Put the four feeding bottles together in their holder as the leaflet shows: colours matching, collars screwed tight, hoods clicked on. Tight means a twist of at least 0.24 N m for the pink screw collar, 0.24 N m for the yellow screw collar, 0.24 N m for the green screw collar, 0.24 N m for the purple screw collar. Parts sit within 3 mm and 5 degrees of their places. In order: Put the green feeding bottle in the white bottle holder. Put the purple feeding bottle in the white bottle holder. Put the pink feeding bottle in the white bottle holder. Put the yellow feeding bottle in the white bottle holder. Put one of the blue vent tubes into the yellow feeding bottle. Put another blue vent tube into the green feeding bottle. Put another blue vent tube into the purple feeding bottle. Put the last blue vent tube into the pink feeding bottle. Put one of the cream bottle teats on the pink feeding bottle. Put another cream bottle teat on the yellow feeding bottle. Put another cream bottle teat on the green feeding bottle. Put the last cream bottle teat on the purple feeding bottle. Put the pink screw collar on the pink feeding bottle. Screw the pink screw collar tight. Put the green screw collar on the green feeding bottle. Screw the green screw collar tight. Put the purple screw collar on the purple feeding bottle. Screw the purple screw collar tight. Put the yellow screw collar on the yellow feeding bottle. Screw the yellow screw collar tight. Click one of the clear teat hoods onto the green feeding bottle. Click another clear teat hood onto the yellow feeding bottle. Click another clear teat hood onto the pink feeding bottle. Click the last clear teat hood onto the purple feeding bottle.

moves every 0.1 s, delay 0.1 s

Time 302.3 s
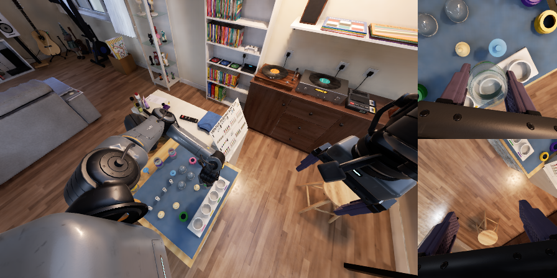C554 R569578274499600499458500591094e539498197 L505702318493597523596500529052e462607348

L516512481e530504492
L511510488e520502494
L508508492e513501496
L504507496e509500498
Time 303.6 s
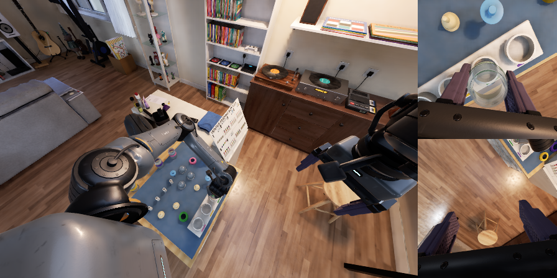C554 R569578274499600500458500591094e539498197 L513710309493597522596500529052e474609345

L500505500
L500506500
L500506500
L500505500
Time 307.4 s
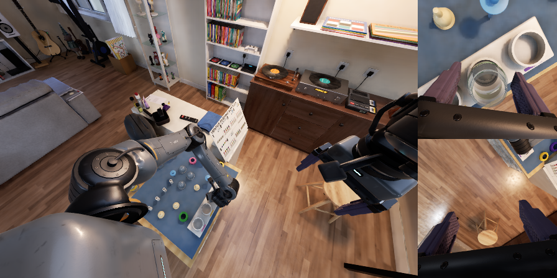C554 R569578274499600500458500591094e539498197 L514721308490594534596500529078e485615336

L501469501e515475508
L499469502e514473508
L496474503e510476507
L487481506e503477510
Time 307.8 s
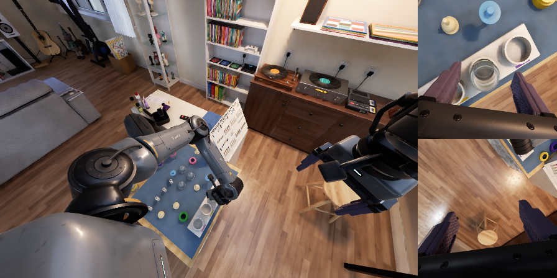C554 R569578274499600500458500591094e539498197 L514708308490594534596500529078e490605340

L477487510499501500500e492478515
L468492517498502500500e474482522
L460495522497502500500e453486527
L456497524496503499500e436486527
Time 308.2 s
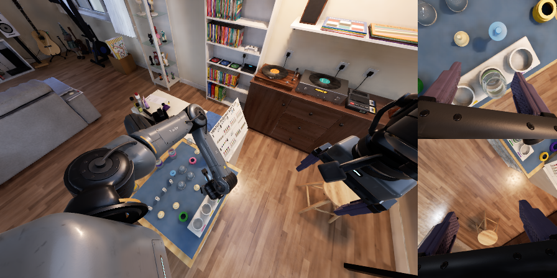C554 R569578274499600500458500591094e539498197 L502702314491594532596500527078e479595350

L454499524495504499500
L454500524495504499500
L454501523495504499500
L455502523494504498500
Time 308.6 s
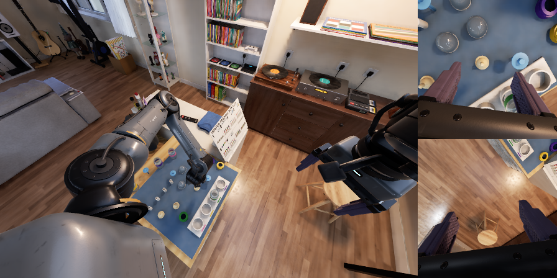C554 R569578274499600500458500591094e540498197 L484701323493596526597500523078e455588356

L455502524494504498500
L455503525494505499500
L456504525494505499500
L455504525494504499500
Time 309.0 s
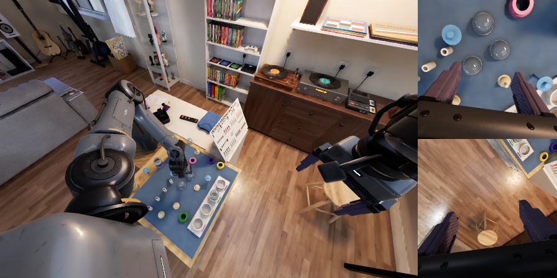C554 R569578274499600500458500591094e540498197 L464703334496598518599501517078e424577354

L454503525495504499500
Re500501500 L455503524495505499500e476480488
L454504523495504499500e484484491
L455505522495504499500
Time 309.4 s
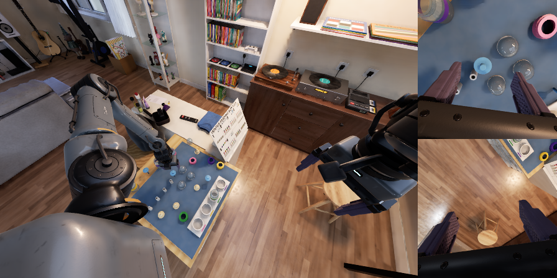C554 R569578274499600500458500591094e540498197 L444704344499599510600500510078e409568347

L457504522496503500500
L462504520497502500500
L469504516497502500500
L476503512
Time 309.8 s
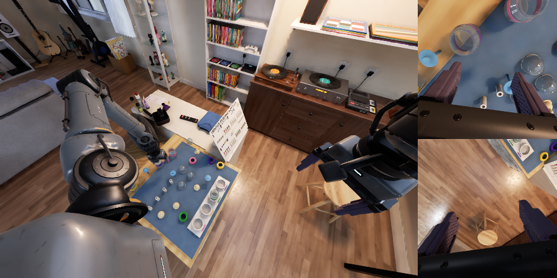C554 R569578274499600500458500591094e539498197 L425706354500600504600500505078e405564345

L483502510
L487501507
L491500505
L495500502
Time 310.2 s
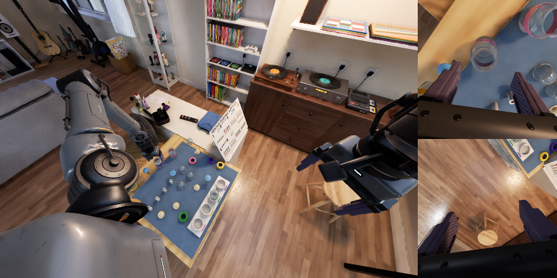C554 R569578274499600500458500591094e539498197 L416707358500600502600500504078e405563345

hold
hold
L500501501
L499507504500501500500e510507506
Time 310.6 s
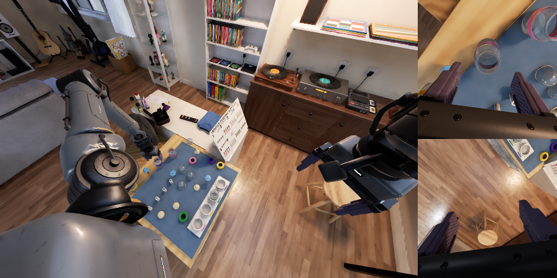C554 R569578274499600500458500591094e539498197 L415707359500600502600500504078e405563345

L499515506e516513510
L500524504e519521511
L500529501e521526510
L500528499
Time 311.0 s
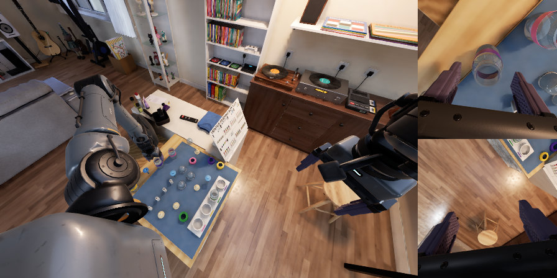C554 R569578274499600499458500591094e540498197 L415717361500600502600500503078e414572350

L500525500
L500520500500500500500
L500515500e506515500
L500510500
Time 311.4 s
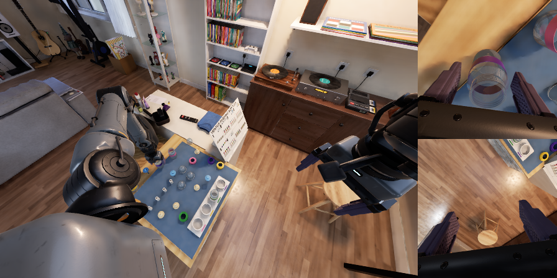C554 R569578274499600499458500591094e540498197 L415726360500600502600500503078e419580351

L499507499
hold
hold
hold
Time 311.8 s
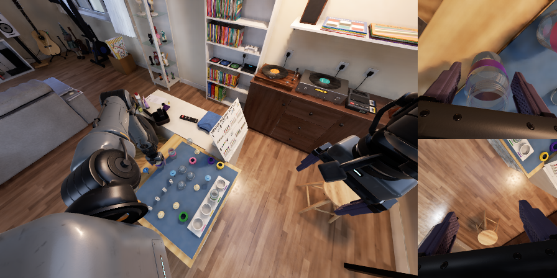C554 R569578274499600500458500591094e539498197 L415728360500600502600500503078e420584351

hold
L500500500500500500466
hold
hold
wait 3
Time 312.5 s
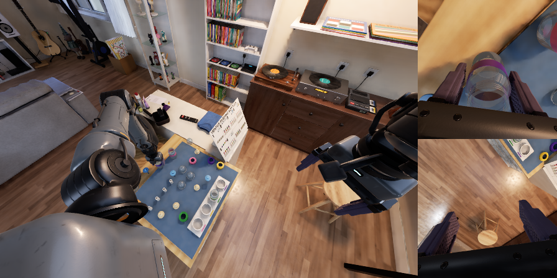C554 R569578274499600500458500591094e539498197 L415728360500600502600500503056e420583351

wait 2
L500499500
L500492501
L501483501
L505477500
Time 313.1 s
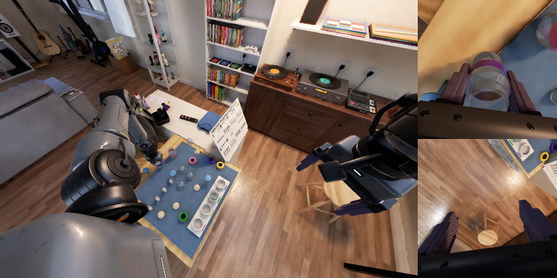C554 R569578274499600500458500591094e539498197 L415726360500600502600500503053e419582351

L511475497
L522475493499500500500
L534475489
L542477486498500500500
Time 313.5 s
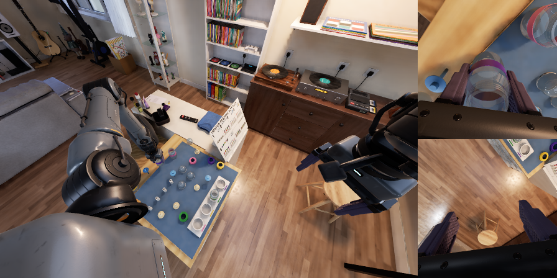C554 R568578274499600500458500591094e540498197 L420716359500600502600500503053e414571350

L545480485
L547483485498500500500
L548486486498500500500
L549489486498500500500
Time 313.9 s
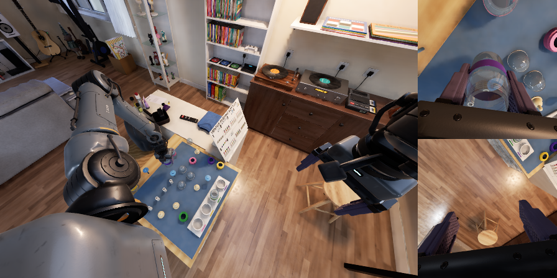C554 R569578274499600500458500591094e539498197 L442706352500600499600500503053e413567349

L549491485498500500500
L549492485498500500500
L550493485498500500500
L551494484498500500500
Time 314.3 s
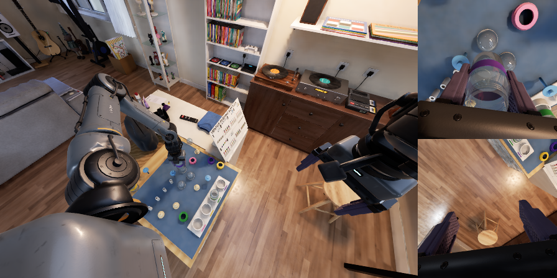C554 R569578274499600499458500591094e539498197 L461702347500600497600500503053e417571351

L551495483498500500500
L550498482498500500500
L549500483498500500500
L549501484498500500500e539521504
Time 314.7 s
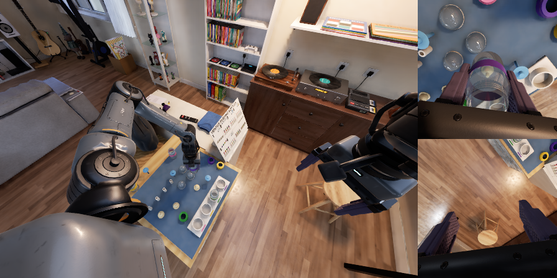C554 R569578274499600499458500591094e539498197 L484700339500600494600500503053e429581355

L551502484e543518503
L551506483499500500500
L549511482498500500500
L545515484
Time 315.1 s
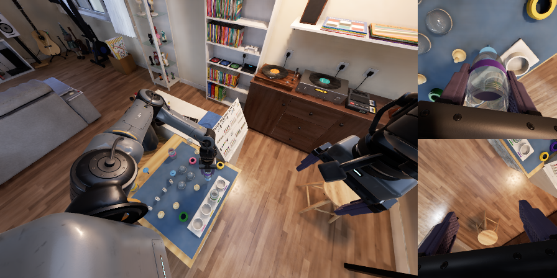C554 R569578274499600499458500591094e539498197 L506701332500600491600500503053e447590356

L538517487499500500500
L528519491
L518520494
L510517497
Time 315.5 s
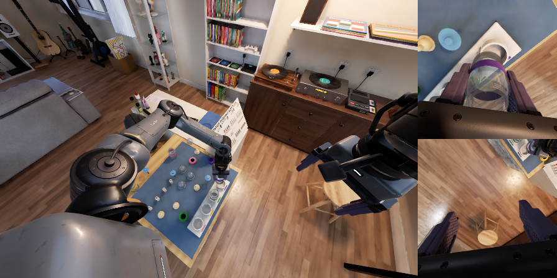C554 R569578274499600499458500591094e539498197 L523709327500599489600501503053e464599352

L505514499
L502510500
L501507500
L500503501
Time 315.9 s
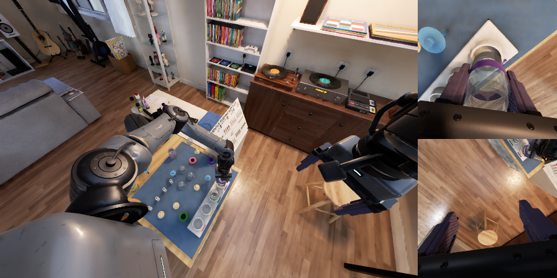C554 R569578274499600499458500591094e539498197 L527715326500599489600500503053e468603349

hold
hold
L499501500
L498503500
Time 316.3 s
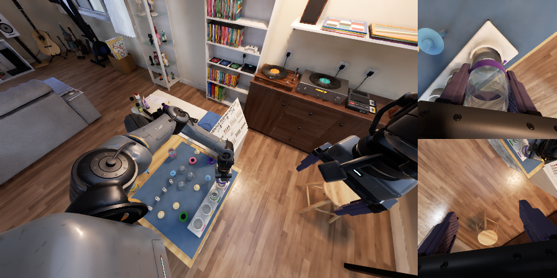C554 R569578274499600500458500591094e539498197 L526716326500599489600500503053e468603349

L498505500
L500506500
L500505501
L500503501502500500500
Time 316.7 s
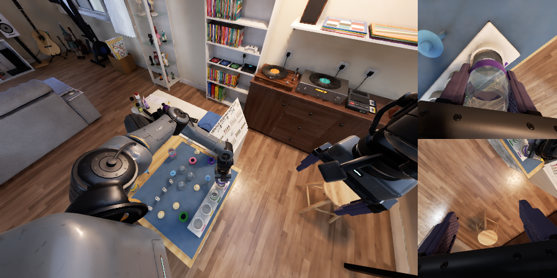C554 R569578274499600500458500591094e539498197 L526719326500599489600500503053e468604349

L500503500504500500500
L500503498506500500500
L499504498506500500500
L499504499506500500500
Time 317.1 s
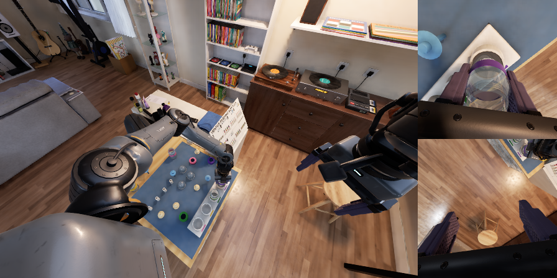C554 R569578274499600500458500591094e539498197 L526720325500600496600500503053e469605348

L500504499505500500500
L500505499503500500500
L500505499
L500505500
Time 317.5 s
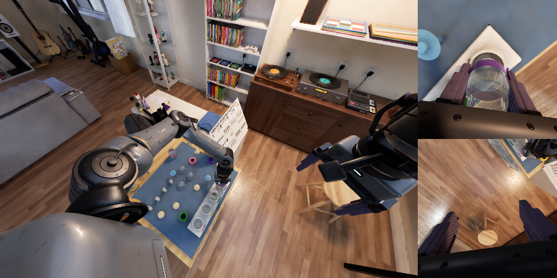C554 R569578274499600500458500591094e539498197 L526722325500600502600500504053e471607347

L500504501
L500504500
L500504500
L500504500
